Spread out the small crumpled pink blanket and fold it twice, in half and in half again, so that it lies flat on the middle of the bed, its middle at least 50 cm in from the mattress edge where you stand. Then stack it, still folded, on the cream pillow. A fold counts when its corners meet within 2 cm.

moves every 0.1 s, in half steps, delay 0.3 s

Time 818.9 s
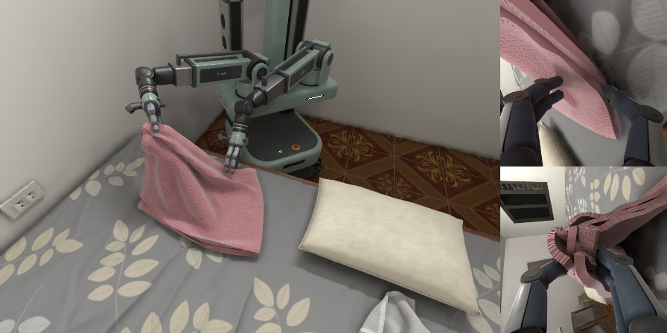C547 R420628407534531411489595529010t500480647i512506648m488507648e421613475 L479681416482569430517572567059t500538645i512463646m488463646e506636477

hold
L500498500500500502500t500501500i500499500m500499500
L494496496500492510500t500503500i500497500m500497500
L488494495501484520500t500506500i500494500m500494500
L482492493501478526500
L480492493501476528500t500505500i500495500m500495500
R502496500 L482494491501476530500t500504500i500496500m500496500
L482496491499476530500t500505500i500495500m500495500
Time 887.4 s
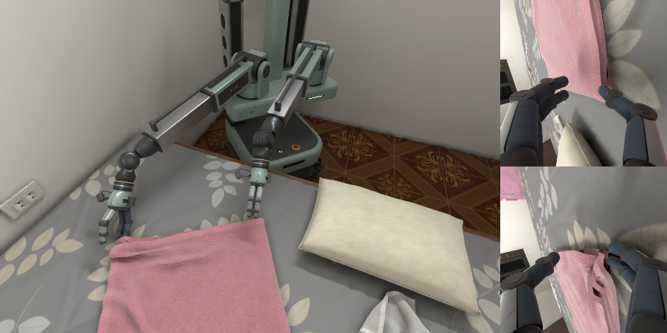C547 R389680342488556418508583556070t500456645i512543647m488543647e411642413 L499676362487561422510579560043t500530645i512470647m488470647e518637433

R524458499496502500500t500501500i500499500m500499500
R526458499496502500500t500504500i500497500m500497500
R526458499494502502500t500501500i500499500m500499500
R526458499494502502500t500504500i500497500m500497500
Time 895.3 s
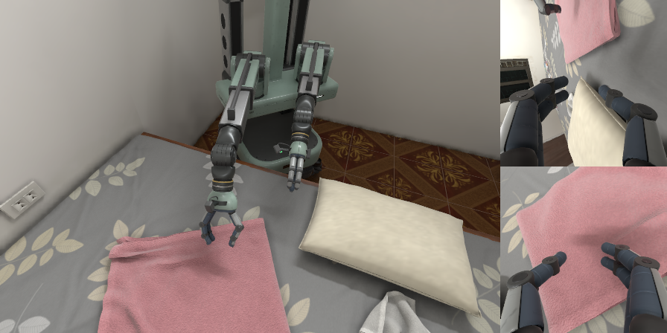C547 R480668333496578437403513522050t500466645i512533647m488533646e486621395 L531658377482550415510587549043t500531645i512470647m488470647e548627453

R582502488511472527500
R574502490511474525500
R568502491511476523500
R558500493509480520500
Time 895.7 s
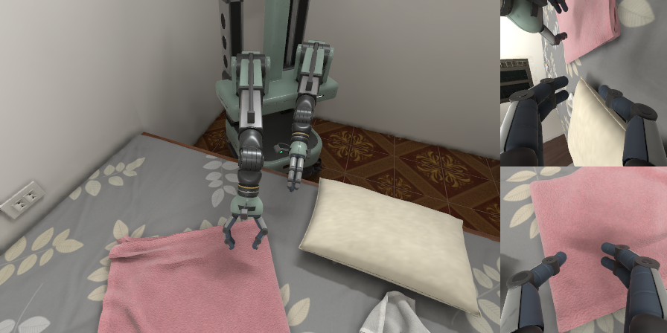C547 R494669331492581442400494506050t500466645i512533647m488533646e498620391 L531658377482550415510587549043t500531645i512470647m488470647e548627453

R548500494507482518500
R532500496
R516498497502494506500
R506498500
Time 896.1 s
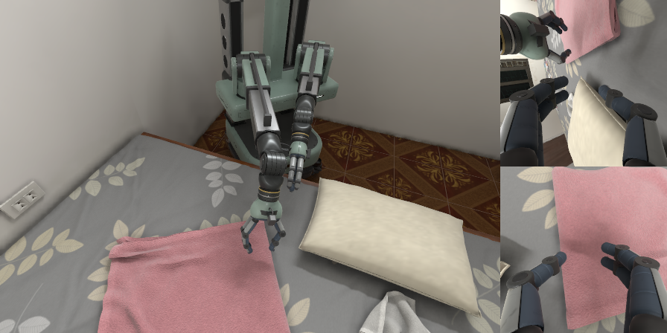C547 R505669329488583446403480490050t500466645i512533647m488533646e510619387 L531658377482550415510587549043t500531645i512470647m488470647e548627453

hold
hold
hold
hold
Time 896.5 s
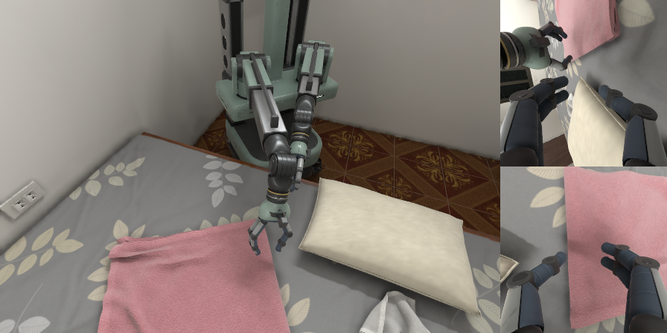C547 R509670329487584447404475485050t500466645i512533647m488533646e514619386 L531658377482550415510587549043t500531645i512470647m488470647e548627453

R498500500
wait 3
R502506504i500499499 L502504508498498500500t500506500i500494500m500494500
R502518506t500503500i500496499m500497500 L507510516496498500500t500512500i500489500m500489500
R502530510t500500501i500499499m500500501 L513516525492496500500t500511500
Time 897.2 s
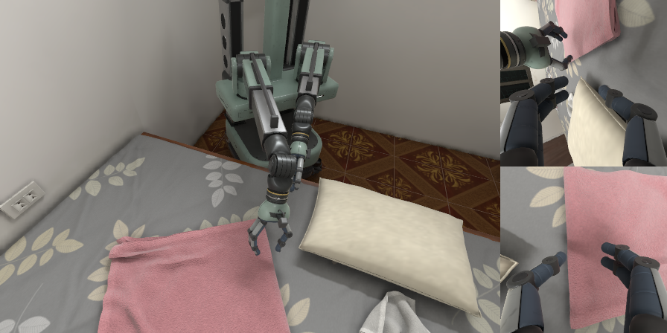C547 R509670329487584447404476485050t500466645i512533647m488533646e514619386 L531658377482550415510587549043t500531645i512470647m488470647e548627453

R502538510500498500500t500503500i500497500m500497500 L518518531490496502500
R505546512t500500501i500500501m500499500 L518522533490496502500
R505548514 L518522533490496502500
R505548514t500499500i500501500 L515520529490496500500
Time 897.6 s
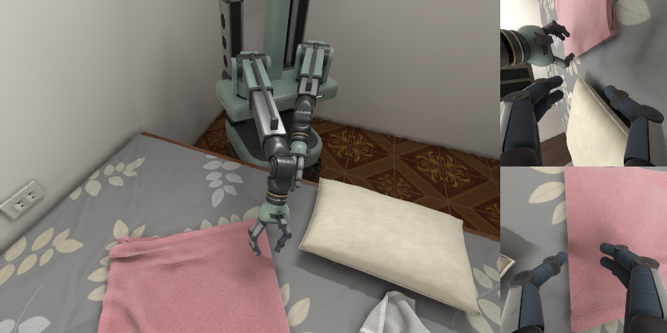C547 R509674330487584447404476485047t500467646i512531646m488532647e514623387 L533661380483547413509588546064t500541645i512460647m488460647e549631457

R505546514500498500500 L513516525492498500500
R504540510 L509510516
R502532508t500501500i500499500
R500518506t500504499i500497499m500497499
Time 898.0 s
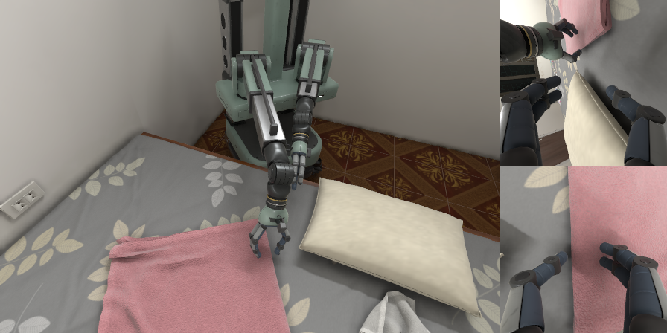C547 R510682332487584447404476484047t500468646i512531647m488531647e514629389 L535664385484542411508591541065t500542645i512459647m488460647e551635463

R498506502t500505500i500495500m500495500
R494500500t500505500
R492498500t500504500i500496500
R492498500t500504500i500496500m500495500
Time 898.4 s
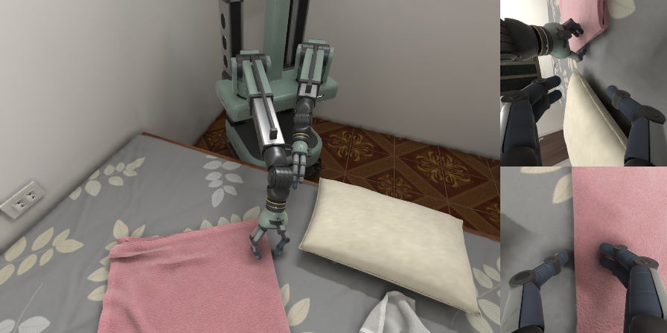C547 R510687333488584447405475483044t500469645i512530646m488531646e514634390 L536665386484541410507591540066t500542645i512459647m488460647e552637465

R492496500t500505500i500495500m500495500
R492496498m500495500
R492496498t500505500i500496500m500495500
R492496498t500505500i500496500m500495500
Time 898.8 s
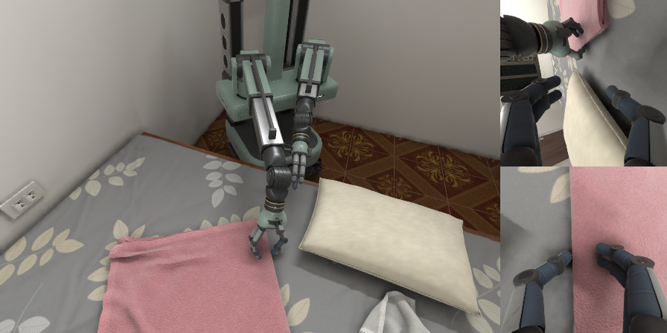C547 R509687333488584447405475483035t500474645i512525646m488527647e514634390 L536665386484541410507591540066t500542645i512459647m488460647e552637465

R492496500t500505500i500496500m500495500
R494496500t500505500i500496500m500495500
R494496498t500505500i500496500m500494500
R492496498t500505500i500496500
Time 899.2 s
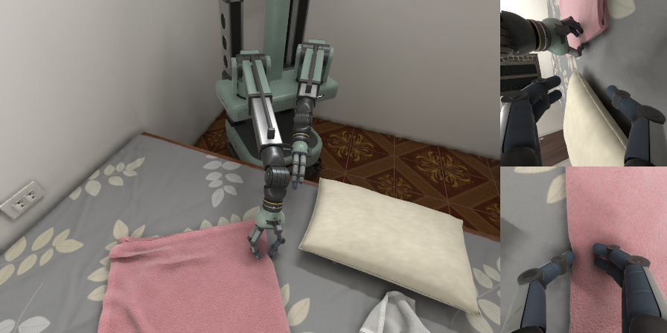C547 R508686333488584447405475483024t500480646i512520646m488522647e512633390 L536665386484541410507591540066t500542645i512459647m488460647e552637465

R492496498t500506500i500496500m500495500
R492496498t500506500i500496500m500495500
R492496498t500506499i500496500m500495500
R492496498t500507499i500496500m500494499
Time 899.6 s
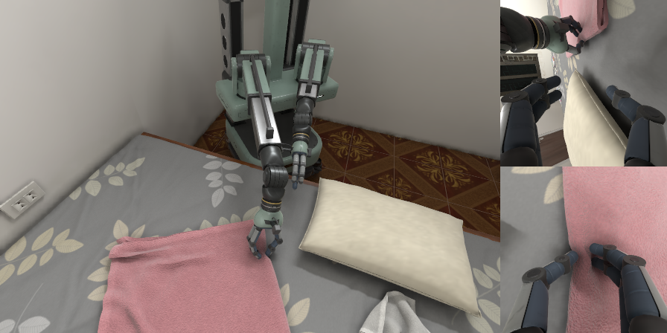C547 R506686333488584447404476483015t500485646i512515646m488517647e511633390 L536665386484541410507591540066t500542645i512459647m488460647e552637465

R492498498t500507499i500495500m500494499
Ri500495500m500494500
Rt500500499i500495500
Rt500500499i500494499m500493499
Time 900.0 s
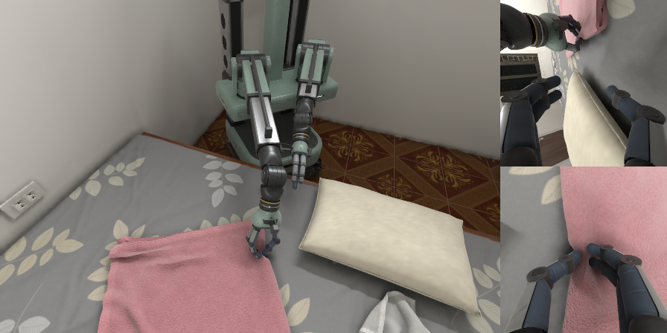C547 R505685332488584447404476483007t500489646i512512647m488514647e510632390 L536665386484541410507591540066t500542645i512459647m488460647e552637465

Ri500493499m500492499
Ri500493499m500492499
Rt500502499i500493499m500497498
Ri500493499m500498498
Rt500504499i500497499m500494498
Rt500508497i500495497m500491497
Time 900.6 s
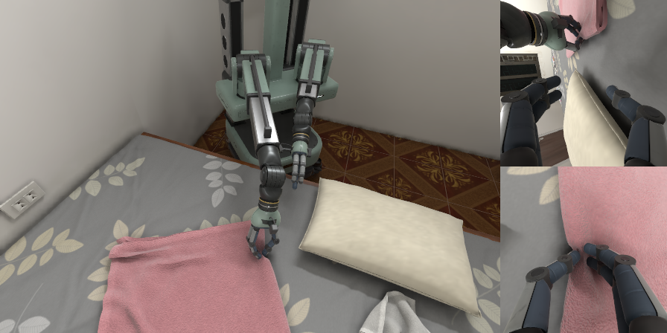C547 R505685332488584447404476483006t500486647i512507648m488510648e510632390 L536665386484541410507591540066t500542645i512459647m488460647e552637465

Rt500510496i500494496m500489497
R498496500500500498500
R498490500500498496500i500493497
R496480498500496492500
R494472498499494488500
R490464498499492486500
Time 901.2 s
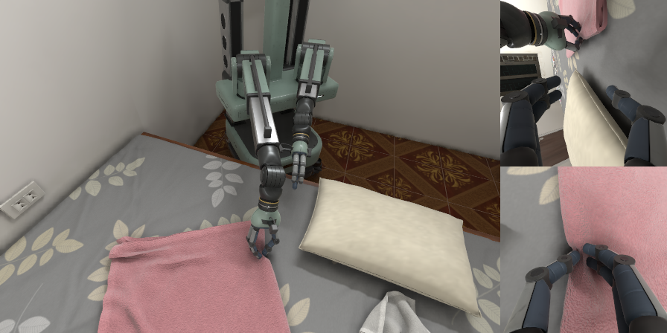C547 R505685332488584447404476483004t500487646i512507647m488509648e509632390 L536665386484541410507591540066t500542645i512459647m488460647e552637465

R490458500499492484500
R488454501499492484500 L496500500t500502500i500498500m500498500
R488450501499490482500m500493497 L488502497498498500500
R486450499499490480500 L476506491i500498500m500498500
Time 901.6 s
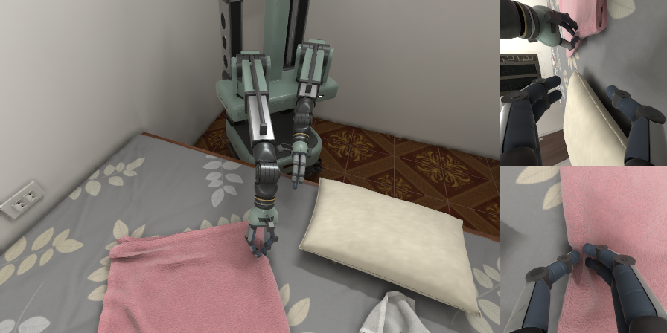C547 R504680332496584446404483480004t500486646i512507647m488508648e503627390 L536665386484541410507591540066t500542645i512459647m488460647e552637465

R486448499499490480500 L467508486498498500500
R488450499499490480500 L459512482498496502500
R488452499499490482500 L455514480
R488454499499492482500 L449514480498496500500
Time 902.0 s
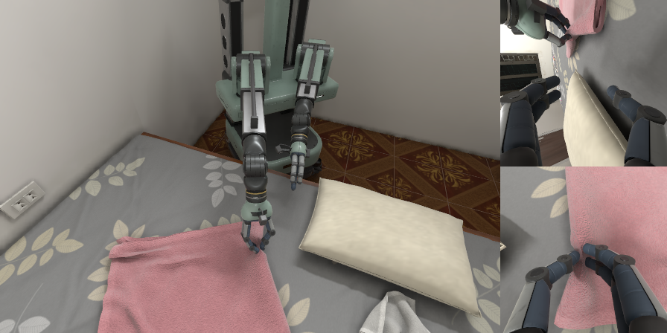C547 R502672332508584446404493475004t500486646i512507647m488507647e496621390 L533666385485540410507592540069t500544645i512458647m488458647e548638464

R490458498499492484500 L449514478498496500500
R492462500499492484500 L447514479498496500500
R492466500499494488500 L449516478498496500500
R494476500500496490500 L449516478498496500500
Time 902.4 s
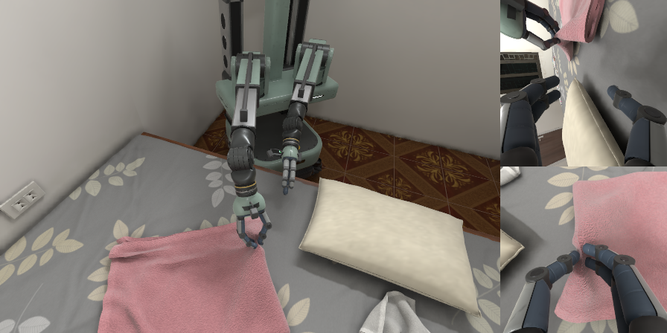C547 R500664332520582447405503470003t500486646i512506647m488507647e488615389 L526668382487539409506592539069t500544645i512458647m488458647e540641460

R498486500 L453514480498496500500
L459512484
L467508486498498500500
L476506491
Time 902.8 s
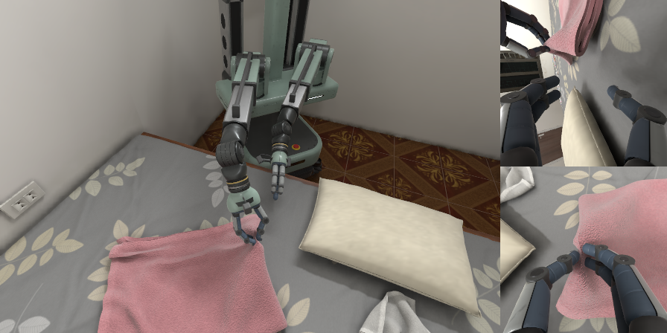C547 R499660332527581447406509467003t500486646i512506647m488507647e484613389 L518671378489538408505592538069t500544645i512458647m488458647e534643457

L486502495
hold
hold
hold
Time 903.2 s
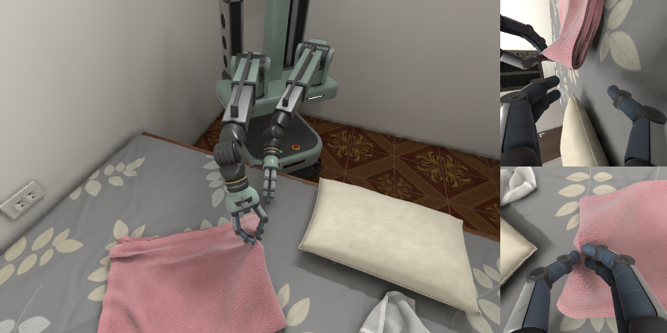C547 R499659331528580447406511466003t500486646i512506647m488507647e484612389 L511673375490538408505593537069t500544645i512458647m488458647e527646454

L498498492500498502500t500503500i500496500m500496500
L493498480
L487498471498498500500t500503500i500497500m500497500
L482498463496500500500
L480498457496500500500
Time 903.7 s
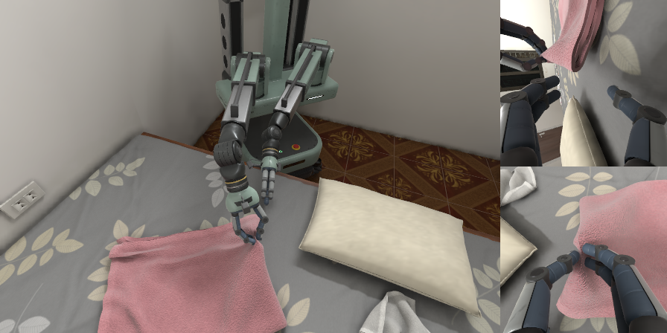C547 R499659332528580447406511466003t500486646i512506647m488507647e484612389 L510673375491537408504593537072t500545645i512456647m488456647e526646453

L478498451496500500500
L476498449496500500500
L475498447496500500500
L475498447496498502500
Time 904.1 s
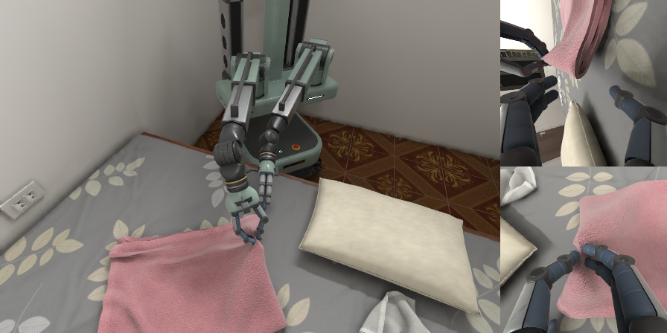C547 R499659331528580447406511466003t500486646i512506647m488507647e484612389 L508673369491536407504593536075t500547645i512454647m488454647e524647448

L476498449494498500500
L478498453
L480500457496500500500
L482498463
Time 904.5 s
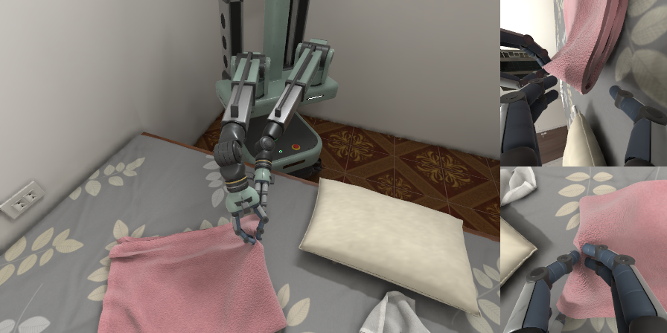C547 R499659331528580447406511466003t500486646i512506647m488507647e484612389 L503673359492534406503594534075t500547645i512454647m488454647e518649437

L486498469
L491496480498500500500
hold
hold
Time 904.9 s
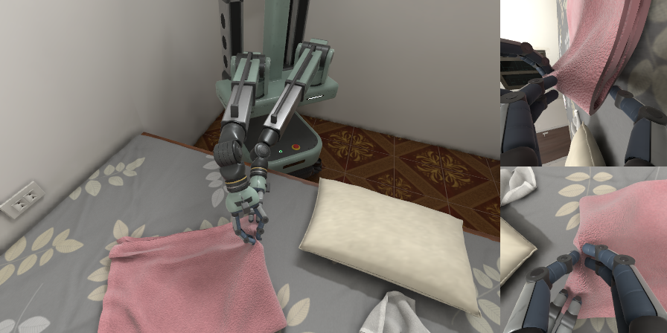C547 R499659331528580447406511466003t500486646i512506647m488507647e484612389 L499674351492532406503595532075t500547645i512454647m488454647e515650431

hold
hold
hold
R500498502500498500500t500510496m500493497 L502498502498500500500t500498500i500501500m500501500
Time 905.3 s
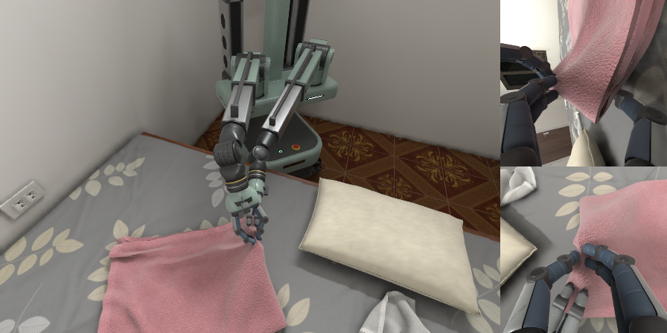C547 R499659331528580447406511466003t500486646i512506647m488507647e484612389 L498674349492531405503595531075t500547645i512454647m488454647e514650429

R502502500500494500500i500493497 Lt500495500i500504500m500504500
R502506500500492500500 L500498504496500502500t500491500i500507500m500507500
R502508500498490500500 L500498504494500502500t500491500i500507500m500507500
R502510502498488500500 L500498506490500500500t500492500i500507500m500507500
R502512500498488498500 L502498508490500500500t500492499i500507499m500507499
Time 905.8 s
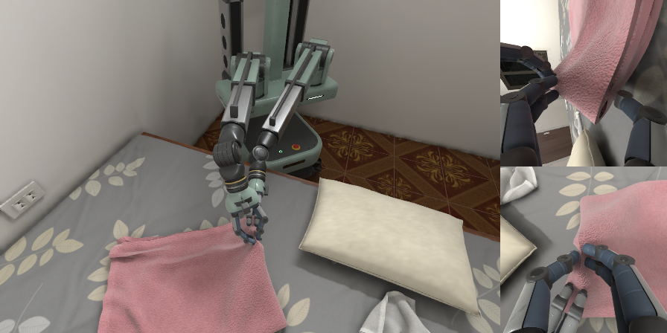C547 R499660331529580448407511465003t500486646i512506647m488507647e483613388 L499674350492531405503595530071t500544645i512456647m488456647e514650430

R504512500498488498500 L502496508488500501500t500493499i500508499m500508499
R504512500498486498500 L502496508488500503500t500493499i500507499m500507499
R504512500498486500500 L502496506486500501500t500493499i500507500m500507500
R502512500498486500500 L500494506486500501500t500500501i500500501m500500501
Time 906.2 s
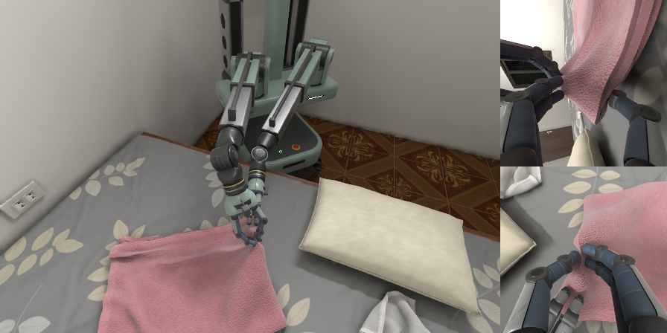C547 R499662331533579449410511458003t500486646i512506647m488506647e481615387 L499673351492525403502597525051t500533645i512466646m488466646e514653432

R502512500498488500500 L500494506488500501500t500497500i500502500m500502500
R502510500498490498500 L500496506488500503500t500500501i500500501
R502508500498490498500 L502498506490500502500t500495500i500504500m500504500
R502506500 L500498504490500500500i500504501m500504501
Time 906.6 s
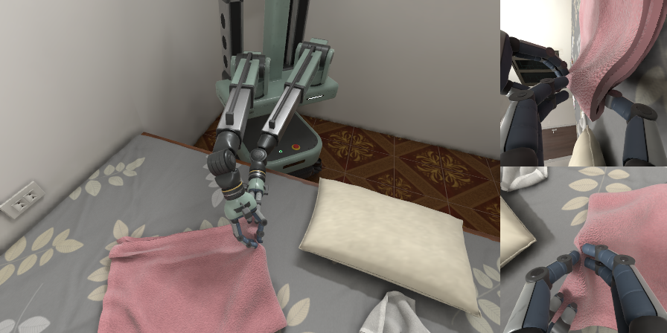C547 R499665331537579451413510451003t500486646i512506647m488506647e480617386 L499673351492518402502598518042t500529645i512470646m488470646e515656433

R502502500500494500500 L500498504i500505500m500504501
L500502502494500500500t500496500i500505500m500504500
R500498500 L502504502i500505500m500505500
L502506502t500498500i500502500m500502500
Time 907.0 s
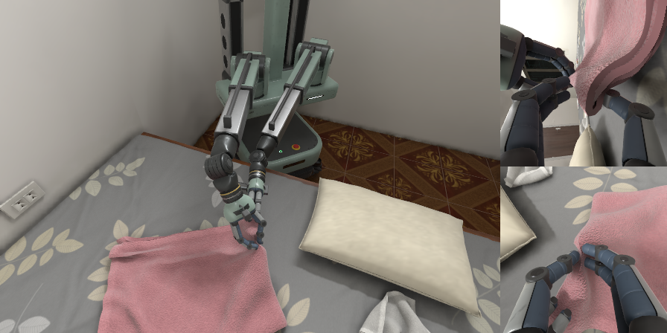C547 R500666331540578452416511447003t500486646i512506647m488506647e478619385 L499673352492512401501599512036t500526645i512473647m488473647e515659434

L502506502t500495499i500504499m500505499
L502506502t500496500i500505500m500505500
L502506502
L500504502t500497501i500504501m500504501
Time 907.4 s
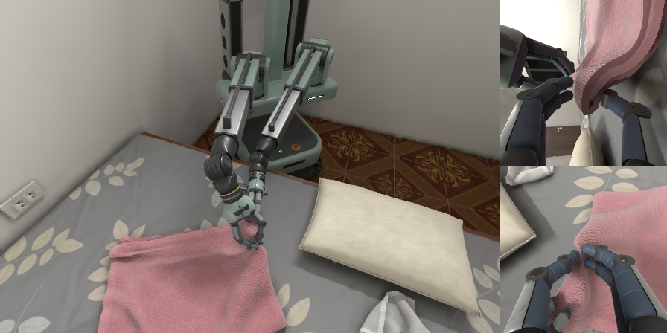C547 R500667331541578453417511446003t500486646i512506647m488506647e478620385 L499674353491510401501599510028t500522645i512478647m488477647e515661435

L500504502t500496500i500505500m500505500
L500504500t500496500i500505500m500505500
L502506500t500495500i500506500m500506500
L502506502t500495500i500506500m500505500
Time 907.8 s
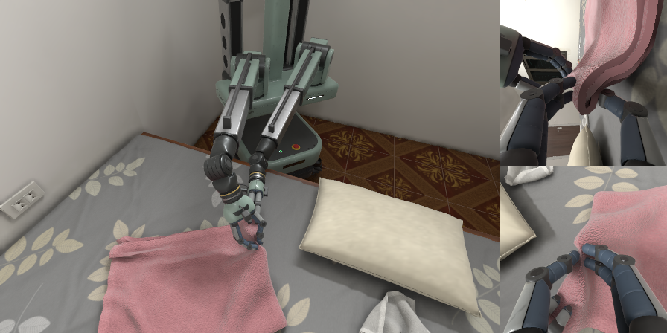C547 R500667331541578453417511446003t500486646i512506647m488506647e478620385 L499675353491510401501599510019t500519645i512482647m488482647e515662435

L502506502t500495500i500506500m500506500
L500504502t500494500i500507499m500507499
Lt500494500i500508499m500507499
Lt500498499i500508499m500508499
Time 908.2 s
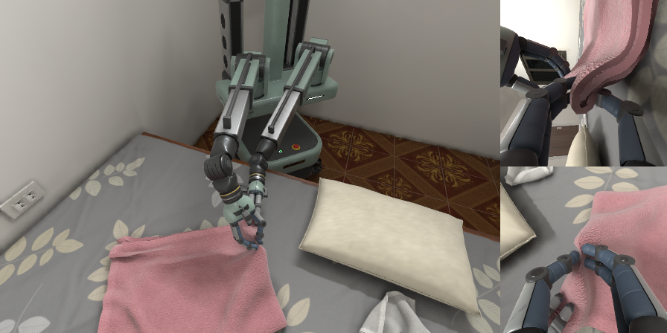C547 R500667331541578453417511446003t500486646i512506647m488506647e478620385 L499676353492510401501599510011t500515646i512487648m488487647e515663435

Li500504499m500508499
Lm500509498
Li500503498m500510498
Lt500493497i500507497m500506497
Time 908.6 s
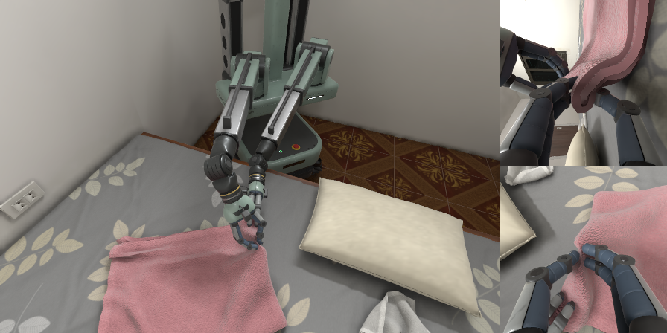C547 R500667331541578453417511446003t500486646i512506647m488506647e478620385 L499677353491510401501599510008t500515647i512489649m488489649e515664435

Lt500489496i500510496m500508496
Lt500488495i500511496m500509495
hold
Lt500489496
Ri500494498m500494498
Rt500507498i500498499m500498499
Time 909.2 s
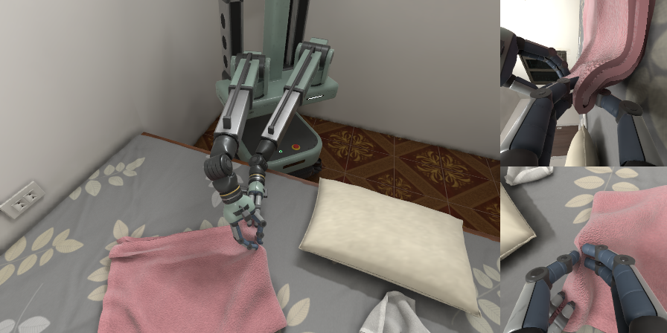C547 R500667331541578453417511446003t500486647i512506647m488506647e478620385 L499677353491510401501599510006t500514646i512491648m488492648e515664435

Rt500503499i500503500m500503500
Rt500502499i500505500m500504500
Rm500504500
Rt500502499m500503500
Rt500498500i500504500m500504500
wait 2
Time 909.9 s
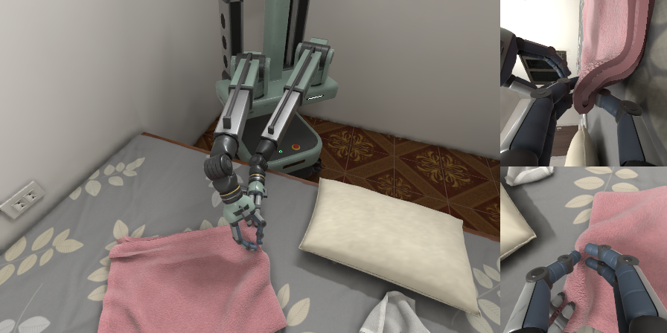C547 R500667331541578453417511446006t500488646i512510647m488510647e478620385 L499677353491510401501599510006t500514646i512491648m488493648e515664435

Ri500501500
Rt500497500i500503500m500503500
hold
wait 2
Rt500496500i500503500m500503500
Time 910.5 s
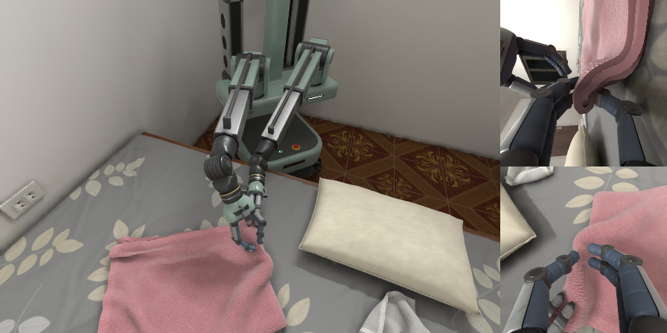C547 R500667331541578453417511446013t500485646i512515647m488515647e478620385 L499677353491510401501599510006t500514646i512491648m488493648e515664435

Rm500503500
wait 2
R498494502t500497500i500503500m500503500
R492490504i500503500m500503500
R484482507t500495500i500506500m500505500
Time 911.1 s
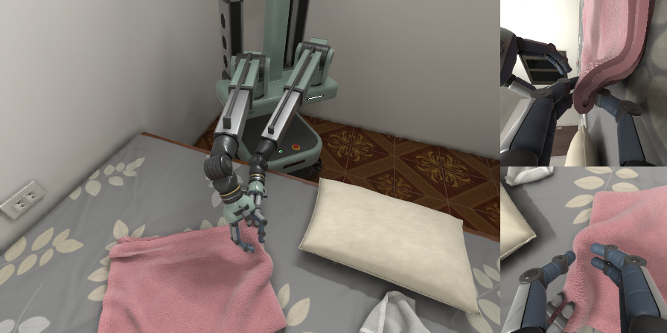C547 R500667331541578453417511446022t500480646i512519647m488519647e478620385 L499677353491510401501599510006t500514646i512491648m488493648e515664435

R478478509m500504500
R472474509500504498500t500495500i500506500m500506500
R469474512500508496500
R463472514500516490500t500495500i500505500m500506500
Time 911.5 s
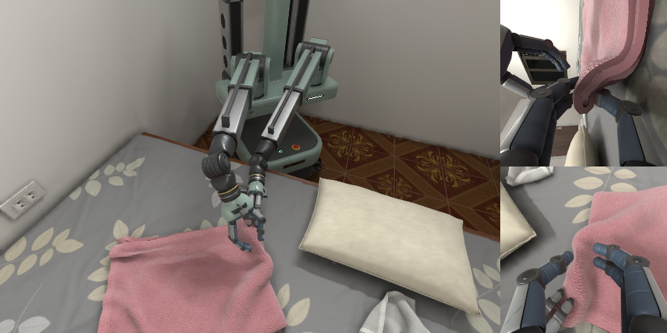C547 R497665332541578453417511446031t500475646i512523647m488523647e476618386 L499677353491510401501599510006t500514646i512491648m488493648e515664435

R459472516501524482500i500504500
R457472518501534474500t500494500i500506500m500506500
R453472518500540468500
R453474520500544466500t500494500i500506500m500506500
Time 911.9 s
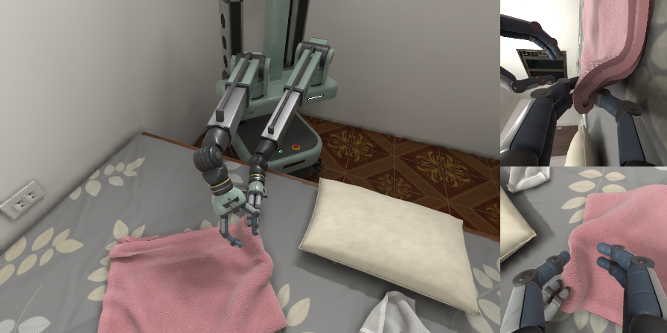C547 R492661334541577450414514451040t500471646i512528647m488528647e473616388 L499677353491510401501599510006t500514646i512491648m488493648e515664435

R449478522502546464500
R449482524502548464500t500494500i500506500m500506500 L500494500
R445486525502550464500 L500488500
R447490527502550462500t500494500i500506500m500506500 L498480500
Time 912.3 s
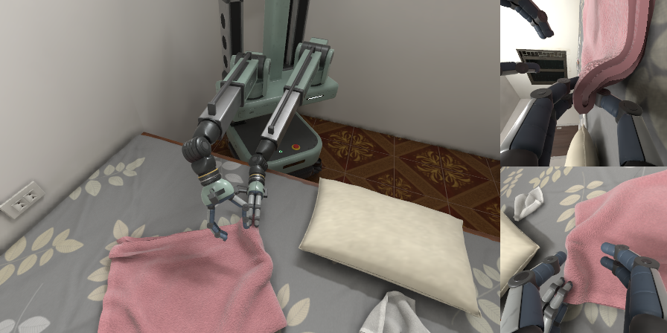C547 R484656337541569441409531472051t500465646i512534647m488534647e466616396 L499677353491510401501599510006t500514646i512491648m488493648e515664435

R445494527502550462500 L498472500
R447500529502552460500t500494500i500506500m500506500 L496466498
R445506529502552460500 L494462498
R447510529500552462500t500495500i500506500m500506500 L494458496498500500500
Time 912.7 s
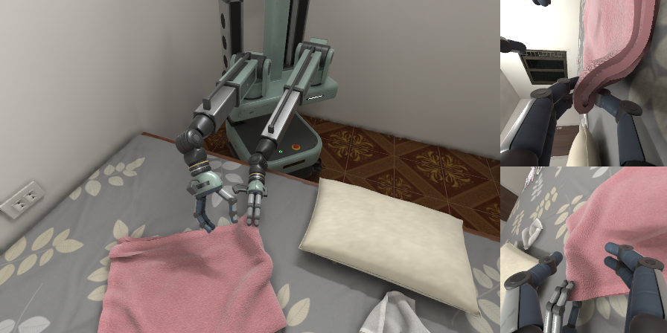C547 R473654341536561429416554503064t500459646i512540647m488540647e459618408 L498675353491510401501599510006t500514646i512491648m488493648e514662435

R447514529500552462500 L492456496
R449518530502550462500t500495500i500506500m500506500 L492454496
R451522530502550462500 L490454496498500500500
R451526528502548464500t500496500 L488452497
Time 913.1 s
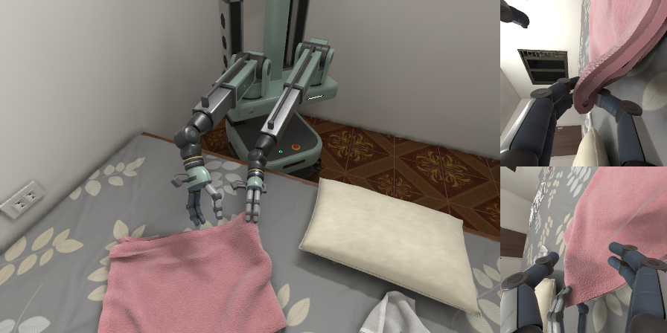C547 R465655345528555421432569524074t500454646i512545647m488545647e457622416 L497669352492510401501600510006t500514646i512491648m488493648e514658435

R453530528502546466500 L488454497
R457532526502544468500 L488456497498500502500
R459532526501542470500 L488458497
R463532524501540472500 L488460497
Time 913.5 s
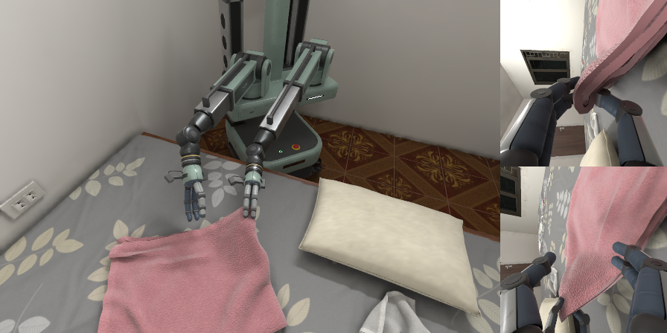C547 R455661351514550415463582543083t500449646i512550647m488550647e456629426 L495661351492509401501600509006t500514646i512491648m488493648e512651434

R465532522501538474500 L488466497498500500500
R469532520501530478500 L488468497
R471530519501522484500 L490472496
R475526517502514490500 L492476498498500500500
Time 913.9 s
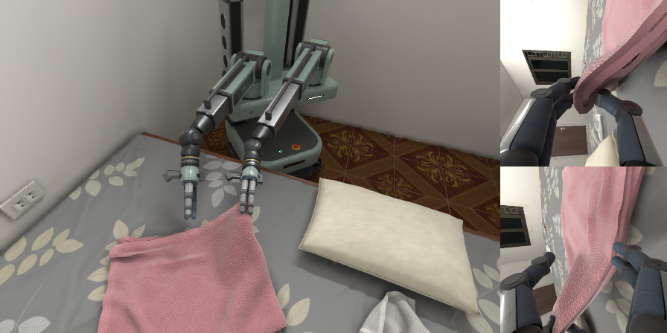C547 R448667355502550413489586549084t500449646i512550647m488550647e456634431 L493654351491508401501600508006t500514646i512491648m488493648e510646433

R479522515 L494480498
R484516511 L494486498
hold
hold
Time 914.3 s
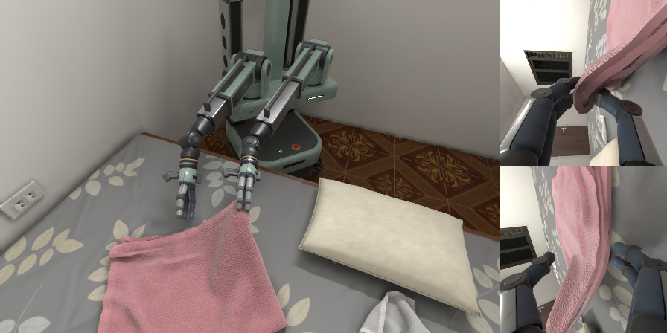C547 R443671357497550413501587550084t500449646i512550647m488550647e455637433 L491651350492507401501600507006t500514646i512491648m488493648e508643433

hold
L502496502
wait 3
R502496500
hold
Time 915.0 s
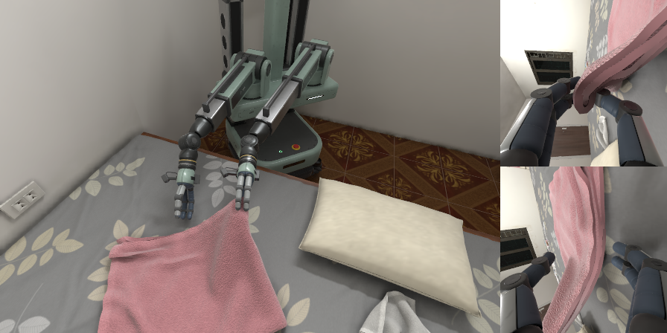C547 R442673358497550414502586550084t500449646i512550647m488550647e454639434 L490650350492507401501600507006t500514646i512491648m488493648e508642432

hold
R520500499500494500500
R538502496502488500500
R552506496502484500500
R554506495502482500500
R554506495502482500500
R554506495504482500500
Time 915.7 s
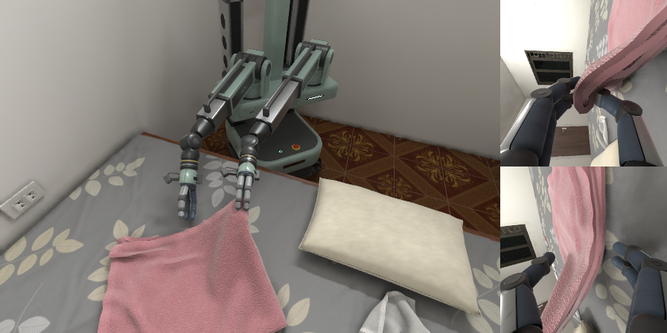C547 R445674358500551414500586551084t500449646i512550647m488550647e455639433 L490650350492507401501600507006t500514646i512491648m488493648e508642432

R554506495504482500500
R552506496504484500500
R543506486502486500500
R533506474500490500500
